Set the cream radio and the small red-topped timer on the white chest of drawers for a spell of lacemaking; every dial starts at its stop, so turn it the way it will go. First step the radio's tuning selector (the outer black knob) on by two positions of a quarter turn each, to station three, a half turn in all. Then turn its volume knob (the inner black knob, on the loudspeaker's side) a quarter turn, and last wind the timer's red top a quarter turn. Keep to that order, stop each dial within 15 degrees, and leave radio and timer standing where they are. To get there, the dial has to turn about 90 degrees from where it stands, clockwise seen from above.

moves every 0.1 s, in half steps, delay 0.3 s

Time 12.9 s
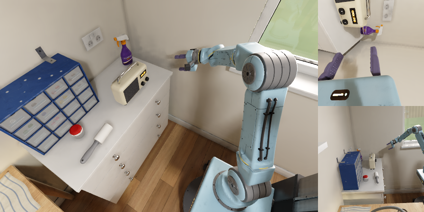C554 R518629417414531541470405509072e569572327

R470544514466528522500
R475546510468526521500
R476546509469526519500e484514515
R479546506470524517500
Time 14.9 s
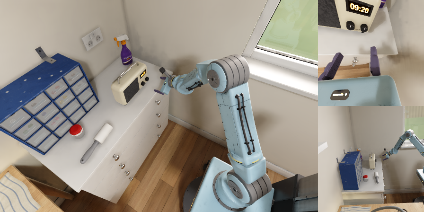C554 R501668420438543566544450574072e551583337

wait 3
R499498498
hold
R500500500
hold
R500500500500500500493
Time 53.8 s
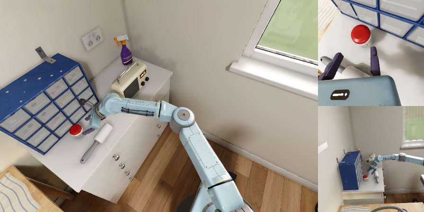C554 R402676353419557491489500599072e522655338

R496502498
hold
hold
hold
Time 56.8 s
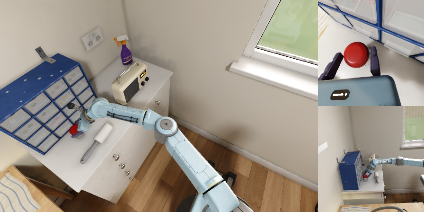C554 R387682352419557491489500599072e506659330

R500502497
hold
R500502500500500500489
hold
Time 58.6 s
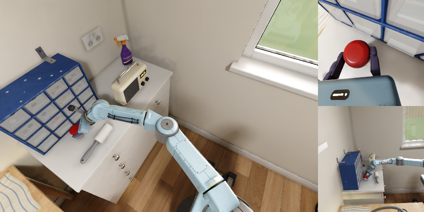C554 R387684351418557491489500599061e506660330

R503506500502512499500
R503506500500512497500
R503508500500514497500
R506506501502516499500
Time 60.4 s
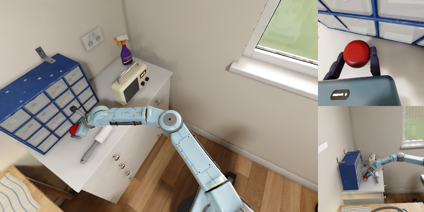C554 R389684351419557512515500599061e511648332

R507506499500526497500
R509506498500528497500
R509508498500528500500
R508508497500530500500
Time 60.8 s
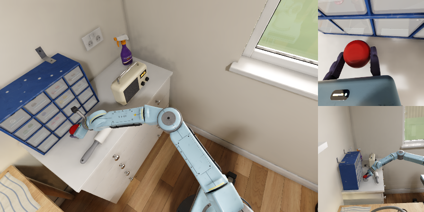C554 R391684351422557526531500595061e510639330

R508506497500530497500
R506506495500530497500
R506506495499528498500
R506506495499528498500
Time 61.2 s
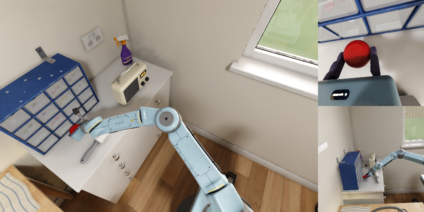C554 R392684351429557542552500586061e508636328

R506508495500530500500
R506506495499530498500
R505506493499530498500
R505506493499530498500
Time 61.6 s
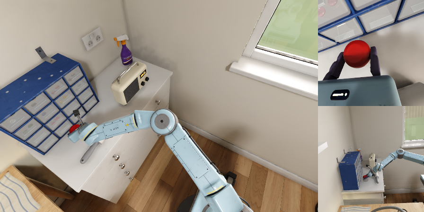C554 R394684350440557557569500573061e503634324

R507506492499530498500
R507508492500530500500
R504508492500530500500
R504506492499528498500
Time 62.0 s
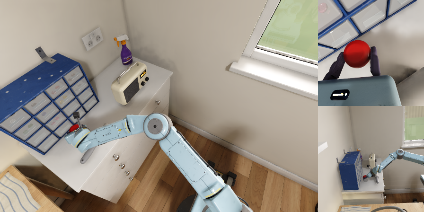C554 R395684349454557568583500555061e497632319

R504506492499528498500
R504506492499530498500
R502506493499528498500
R502506493499524498500
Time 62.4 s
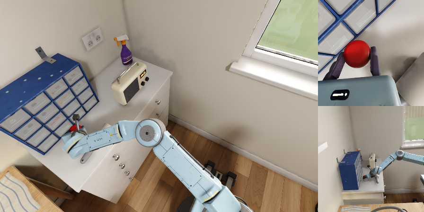C554 R396684348470557577593500536061e490633312

R501508494500520500500
R501508494500516500500
R499508496499514498500
R499506496499510498500
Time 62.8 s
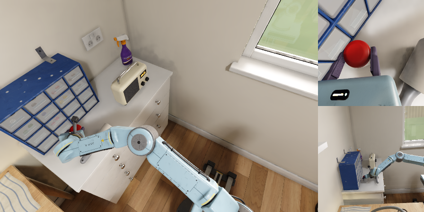C554 R397684346485557581598500518061e483635306

R500506497499506498500
hold
hold
hold
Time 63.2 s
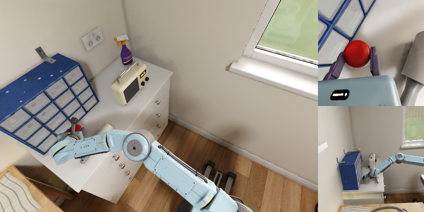C554 R397684346492557582599500510061e481636303

R499508498
hold
hold
R500502500500500500500
R500504500499500498514
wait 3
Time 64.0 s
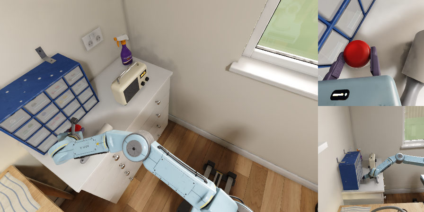C554 R397684346492557582600500510064e481636303

hold
R504502502
R507502502
R506498498
R503492490
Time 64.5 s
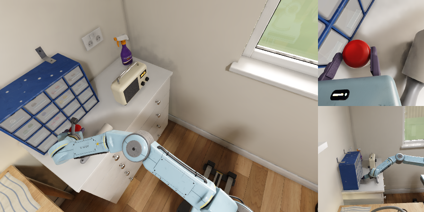C554 R397685346492557582600500510072e481636303

R503488485
R503486482
R504486479
R505484478
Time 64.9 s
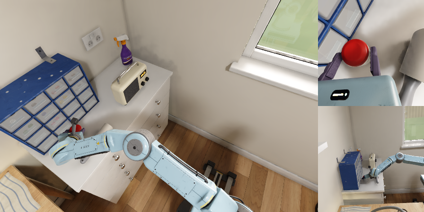C554 R398683344492557582600500510072e481634303

R507480474
R511478468
R513474464
R515470465500498500500
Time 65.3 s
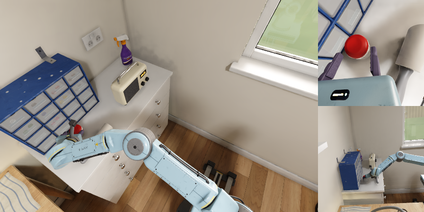C554 R400680339492557582600500510072e482630302

R518470465500492500500e522462505
R523470464500488500500
R524466463500482500500
R524462460499476498500
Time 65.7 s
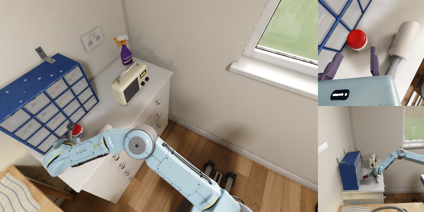C554 R403673331490557581599500513072e486621302

R530462463497474500500e552452520
R532462467498474501500
R535464470500476500500
R535468470499480498500e548460513
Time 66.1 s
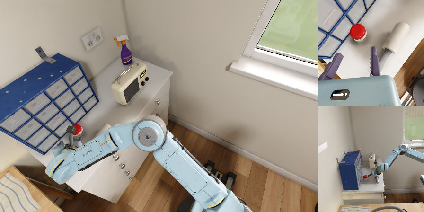C554 R409665323476557578596500529072e495610305

R536470474499484498500
R532472479500488500500
R529476482500492500500
R524482486e524480498
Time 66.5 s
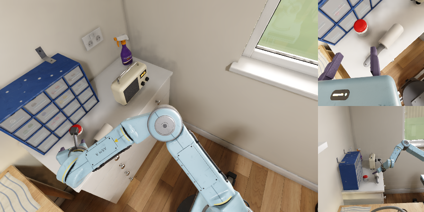C554 R417658316464558573590500544072e506601308

R514490492
hold
R500500500
hold
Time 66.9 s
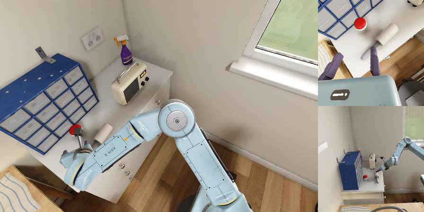C554 R422654313461558572588500548072e512596307

hold
hold
hold
hold
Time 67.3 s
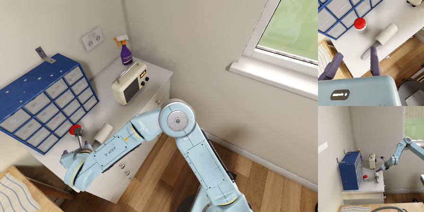C554 R422654313462558572588500547072e511596307

hold
hold
hold
hold
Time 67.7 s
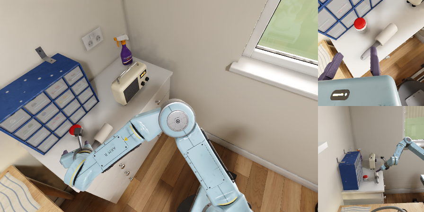C554 R422654313462558572588500547072e511596307

hold
hold
hold
hold
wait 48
done
